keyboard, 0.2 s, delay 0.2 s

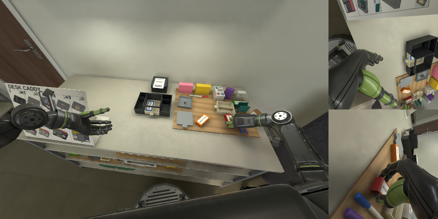R 402 586 372, 1 87 50, -100 0 1, 34, tips 15 22 124, 24 72 125, 6 71 125, -10 40 64, -21 39 58. L -245 411 299, 88 24 41, 29 -95 -7, 96, tips 15 12 123, 21 -106 124, 4 -106 125, -13 -107 122, -28 -104 102. Base. Head -8 50. Camera 617, 0 77 64, 100 0 0

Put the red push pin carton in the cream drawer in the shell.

R> r20 s1 x16 index 0 -1 0 ring 0 0 -1 little 0 1 -1
